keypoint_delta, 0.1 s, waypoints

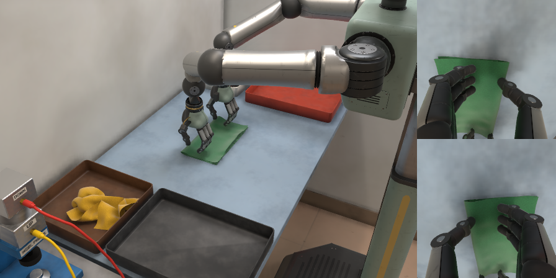R 52 897 1463, 0 100 0, 88 0 -47, 40, tips 0 -30 145, 23 28 146, 0 28 147, -23 28 146. L -48 895 1279, 0 100 0, -88 0 47, 40, tips 0 30 145, 23 -28 146, 0 -28 146, -23 -28 146. Base. Camera 933, 0 56 83, 100 0 0

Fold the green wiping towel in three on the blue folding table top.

R501504499502499499494500503t500500500i500500500m500500500r500500500 L501503500502500498494500502t500500500i500499500m500500500r500500500 B500499499
